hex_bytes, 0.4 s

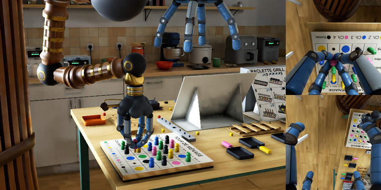R 148 74 966, 0 100 0, 32 0 95, 195, tips 0 -110 179, 109 0 179, 0 109 179, -109 0 179. L -28 445 1159, 0 100 0, -91 0 42, 12, tips 0 15 177, 16 0 177, 0 -16 177, -16 0 177. Camera 551, 0 23 97, 100 0 0

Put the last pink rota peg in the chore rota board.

8008018008008008000008008008008008008008008008008008008008048129D6800800800FFF80080080080C80D8028007F380D800800800
